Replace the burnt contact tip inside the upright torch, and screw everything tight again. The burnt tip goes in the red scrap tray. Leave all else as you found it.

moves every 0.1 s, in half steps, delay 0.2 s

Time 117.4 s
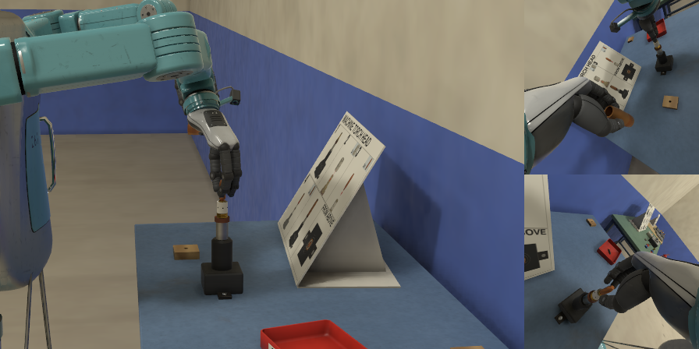C512 R486586624500600500560500420026t515525624i524566625m506567625e470524573 L467564707500600500412500548018t516470624i523436625m507438624e380527745

R499500498498396501500
R499502498500396500500
R500500500500396500500
R500500500501396502500t500500501
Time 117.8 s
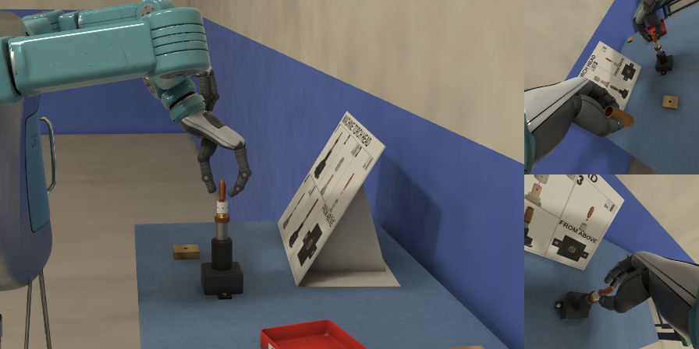C512 R486586624501600500600499494025t515526624i524567625m506567625e473519556 L467564707500600500412500548018t515470624i523436625m507438624e380527745

R500500500501396502500
R500500500501396502500e490500420
R502502499501402502500
R502500499501414502500
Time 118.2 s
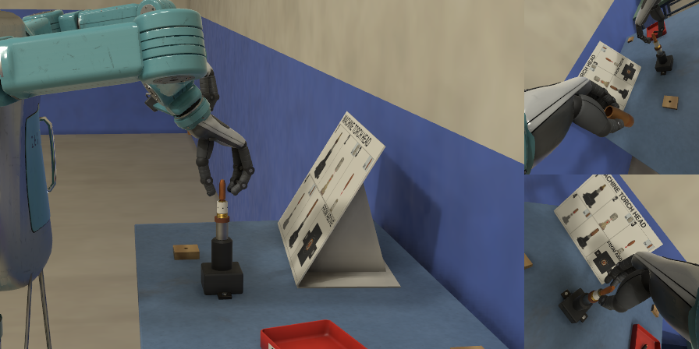C512 R486586624500600499575500566026t515526625i524567625m506567625e472519537 L467564706500600500412500548018t515470624i523436625m507438624e380527745

R502500499501424502500
R502498499500428500500
R503498501502430499500
R503500501502430499500
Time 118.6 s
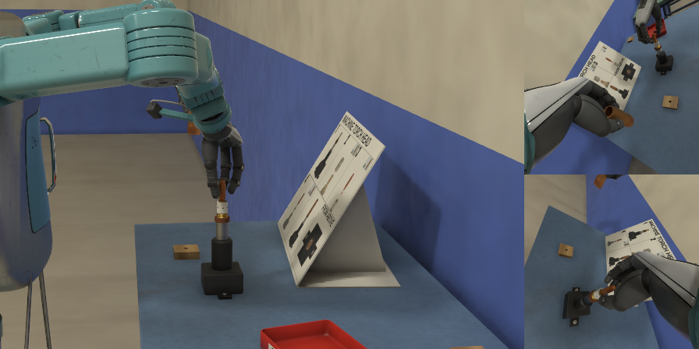C512 R486586624500600499532501595025t515526625i524567625m506567625e471520532 L467564707500600500412500548018t515470624i523436625m507438624e380527745

R502502499500424500500
R500500500498412501500
R498500501498402501500
R498500501500396500500
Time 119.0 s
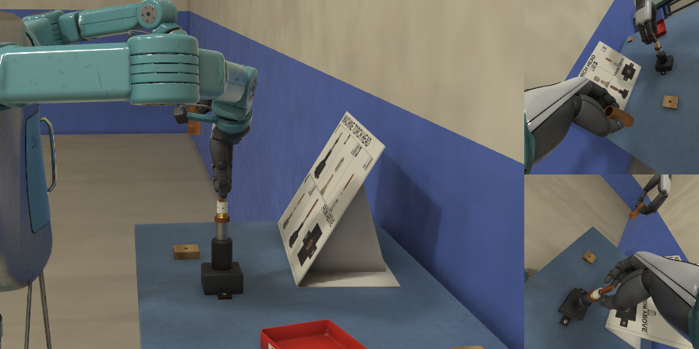C512 R486586624501600500478500598025t515526625i524567625m506567625e473531536 L467564706500600501412500548018t515470624i523436625m507438624e380527745

R498500501500394500500e506516602
R500500500499394498500
R501500502499394498500
R501502502497394499500e480490622
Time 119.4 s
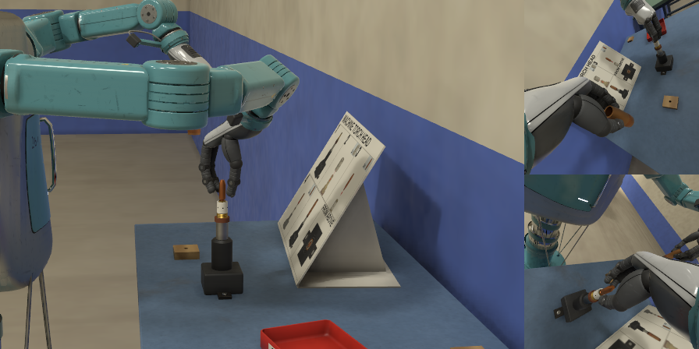C512 R486586624500600501417500556025t515526625i524567625m506567625e474536555 L467564706500600501412500548018t515470624i523436625m507438624e380527745

R500502500497400497500
R500500500497416497500
R500500500497440497500
R502500499497470497500 Lt501476491i499512496
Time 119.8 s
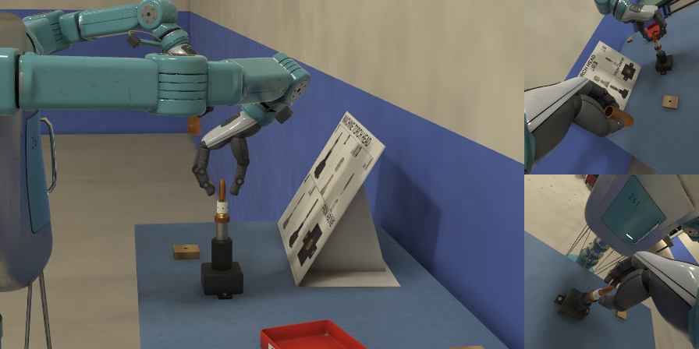C512 R486586625499600501401499485025t515526625i524567625m506567625e470535577 L467564707500600501412500548018t515470624i523436625m507438624e380527745

hold
hold
R499498498499500498500t500503500i500499500m500499500
Rt500506500i500495500m500495500
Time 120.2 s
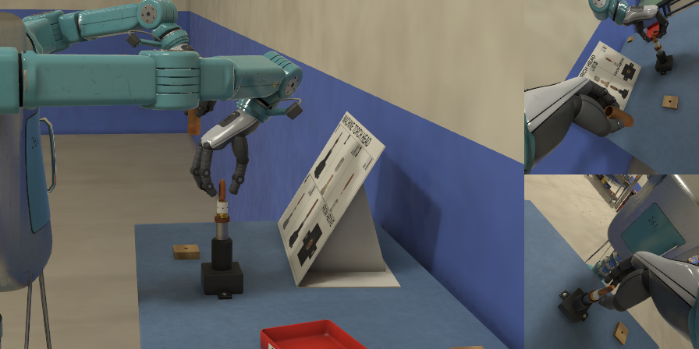C512 R486586624500600500406500466025t515526625i524567625m506567625e468534581 L467564707500600501412500548018t515470624i525437625m507438624e380527745

Rt500506500
R500500500500504500500t500506500i500495500m500495500 Lt501477492
R500500500500526500500t500506500i500495500m500495500 Lm499512493
R500500500500552500500t500506500i500495500m500495500e515500454
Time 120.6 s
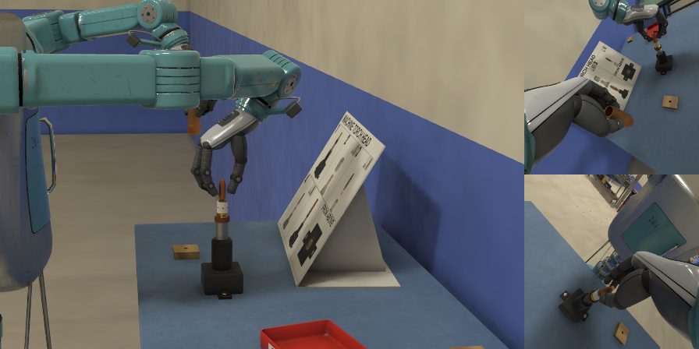C512 R486586624500600500406500466016t515532625i524563625m506563625e468534580 L467564707500600501412500548018t515470624i525437625m507437624e380527745

R501500497500578500500t500501499i500495500m500495500
R501500497500598500500t501504498i500499499m500500499 Lt502476491
R499500498502606499500t502508497i499499499m500499499e522506382 Lt503474490i497512496m499514493
R499500498502608499500t502513496i499497498m500497498 Lt504473490i497513496
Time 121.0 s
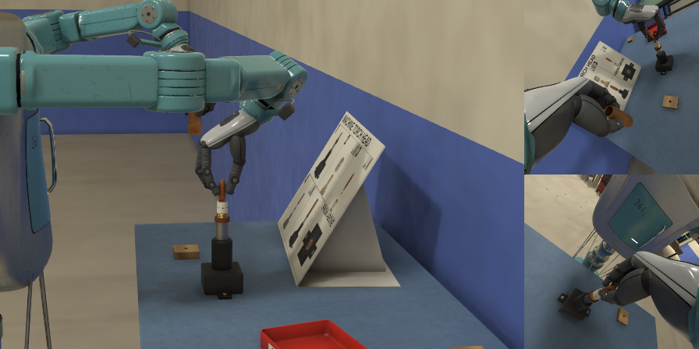C512 R486586624501600499400501509007t514535625i524557626m506557625e473535565 L467564707500600500412500548018t514470624i525437625m507437623e380527745

R499498498503608501500t502514496i499496499m500496498e503492384 Lm499515493
R499498498503606501500i499495498m500495498 Lt504472489i497514495
R498498501503604501500
R499498503503602501500i499494498m499494498e486450430
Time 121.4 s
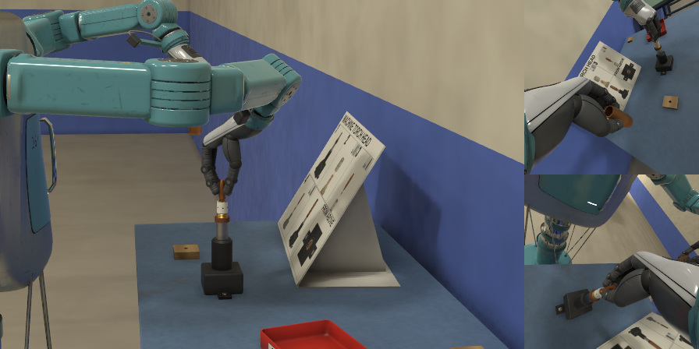C512 R487586624501600499437502577003t515539624i524557625m507558624e474533542 L467564706500600500412500548018t514470624i524437625m506437623e380528745

R499498503502590499500e486428456 Lt504473490
R501498502502576499500
R501498502503570501500
R499500503503570501500t501513495m500497498e494468502
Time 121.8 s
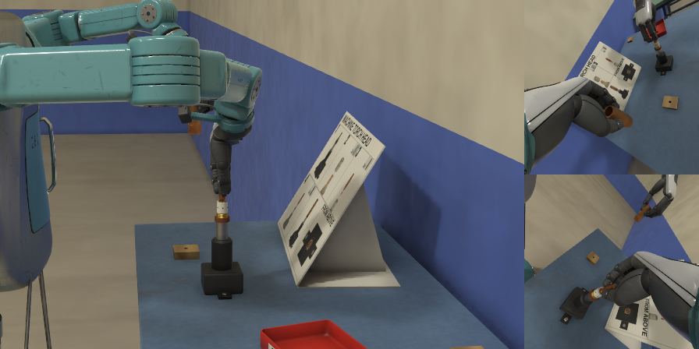C512 R486586624501600498501502600002t515539624i524556625m506556624e471521532 L467564706500600500412500548018t515470624i524437625m506437623e380527745

R499500503502570499500e503514501
R501500502502572499500e508540503 Lt503474490i498513495m500513493
R503498501502584499500
R505498502500600500500
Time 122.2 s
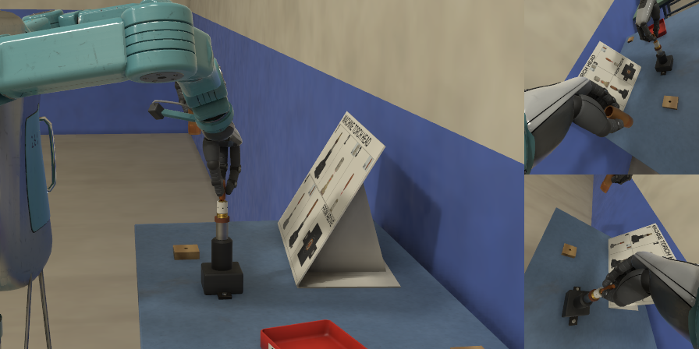C512 R486586624501600499549500587002t514539624i524556625m506556624e471521532 L467564706500600501412500548018t515470624i524437625m506438623e380527745

R505498502500608500500e513502577
R505498502500608500500 Lt503473490
R504500500499608498500e504500601
R506500499499610498500e496498604
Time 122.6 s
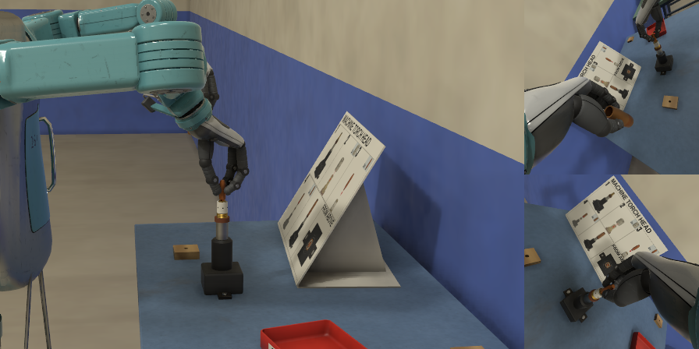C512 R486586624500600500597500525002t514539624i524556625m506555624e474523547 L466564707500600501412500548018t515470624i525437625m507437623e380527745

R506500499497610499500
R504500498498608501500e486510591
R504500498498608501500t504514496m500498500
R504498498497610499500e481522573
